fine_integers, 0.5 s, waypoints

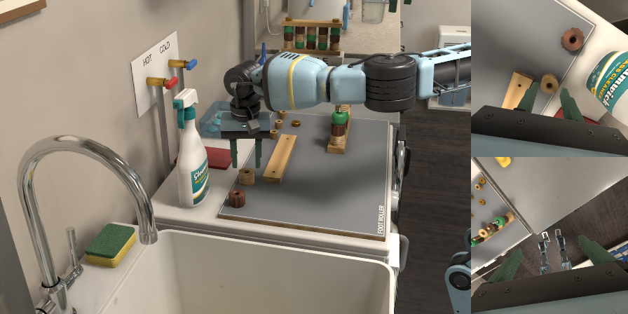R 428 -56 1173, 0 0 -100, 0 -100 0, 110. L 527 595 919, 0 0 -100, 83 56 0, 44. Base. Camera -92 1441 1509, 53 -69 -48, -80 -59 -3
42812,-5588,117337,-31405,13,-6,11000,52676,59461,91859,14718,27727,14,4354,0,0,0

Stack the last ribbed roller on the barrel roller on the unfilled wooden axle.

42822,-5588,117324,-31405,13,-1,11000,52727,59384,88604,14728,27716,23,4354,-17,11,-1
